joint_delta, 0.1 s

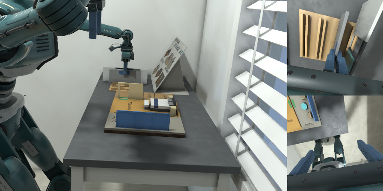R joints 110 41 -65 116 -57 115 -95, 316 -156 379, 0 0 -100, 0 -100 0, 110. L joints 75 82 -85 75 -89 79 -7, 402 588 81, 0 0 -100, 0 100 0, 5. Torso joints 384. Base. Camera 426 -1091 487, 5 95 -31, 100 -3 7

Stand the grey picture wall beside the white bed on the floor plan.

L505502504502498508501495 B500500500
